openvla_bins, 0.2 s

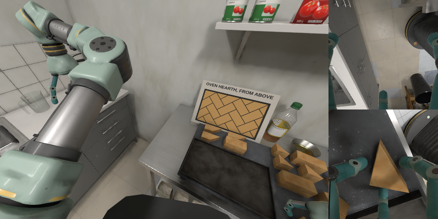R 477 396 401, 0 78 63, -100 2 -2, 58, tips 0 -37 147, 32 19 147, -32 18 147. L -364 -73 495, 0 78 63, 99 9 -11, 142, tips 0 82 147, 71 -41 147, -71 -41 147. Base. Camera 633, 0 -78 -63

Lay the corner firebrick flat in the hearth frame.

128 128 128 128 128 128 104 128 128 128 128 128 128 128 128 128 128 128 128 128 128 128 255 128 128 128 128 128 128 128 128 128 128 128 128
